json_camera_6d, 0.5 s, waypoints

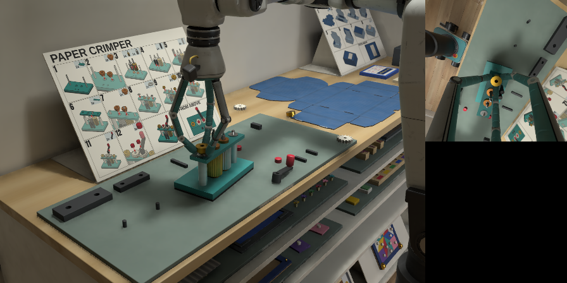R -20 10 908, -2 92 40, -71 -29 64, 21, tips 0 -17 199, 15 8 200, -14 8 199. Base. Camera 485, -1 -92 -40
{"arm": {"position": [-0.020, 0.010, 0.908], "rotation": [-0.706, 0.272, -0.655, -0.709, -0.290, 0.643], "gripper": 0.021, "thumb": [0.000, -0.017, 0.199], "index": [0.015, 0.008, 0.200], "middle": [-0.014, 0.008, 0.199]}, "base": [0.000, 0.000, 0.000]}

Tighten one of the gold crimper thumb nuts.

{"arm": {"position": [-0.021, 0.010, 0.908], "rotation": [-0.177, 0.379, -0.908, -0.984, -0.075, 0.161], "gripper": 0.031, "thumb": [0.000, -0.023, 0.200], "index": [0.020, 0.011, 0.200], "middle": [-0.020, 0.011, 0.200]}, "base": [0.000, 0.000, 0.000]}
